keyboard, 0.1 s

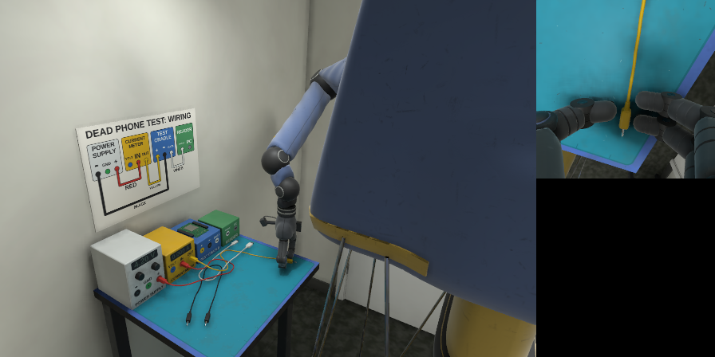R 66 655 945, 0 100 0, 22 0 98, 20, tips 0 -22 159, 15 20 160, -15 21 160. Camera 660, 0 35 94, 100 -1 0

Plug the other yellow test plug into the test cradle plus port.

> x10 thumb 0 1 0 index 0 -1 0 middle 0 -1 0
